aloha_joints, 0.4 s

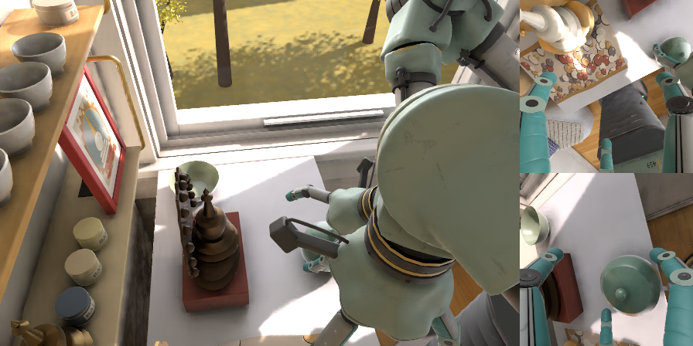R joints -50 142 44 135 -132 95 111, 436 -298 74, 34 -41 -85, -55 65 -53, 131, tips 0 -74 147, 64 37 147, -64 37 147. L joints 121 0 -94 69 -101 121 -62, 475 -62 251, 0 0 -100, 0 -100 0, 142, tips 0 82 147, 71 -41 147, -71 -41 147. Torso joints 175. Camera 599 56 623, -10 -67 -73, -99 14 1
[2.120, 0.002, -1.635, 1.202, -1.762, 2.115, -1.077, 1.00, 0.000, 0.082, 0.147, 0.071, -0.041, 0.147, -0.071, -0.041, 0.147, -0.867, 2.474, 0.762, 2.354, -2.301, 1.663, 1.935, 0.92, 0.000, -0.074, 0.147, 0.064, 0.037, 0.147, -0.064, 0.037, 0.147, 0.175]

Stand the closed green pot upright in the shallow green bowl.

[2.120, 0.002, -1.635, 1.202, -1.762, 2.114, -1.077, 1.00, 0.000, 0.082, 0.147, 0.071, -0.041, 0.147, -0.071, -0.041, 0.147, -0.888, 2.484, 0.760, 2.375, -2.324, 1.667, 1.974, 0.93, 0.000, -0.074, 0.147, 0.064, 0.037, 0.147, -0.064, 0.037, 0.147, 0.175]
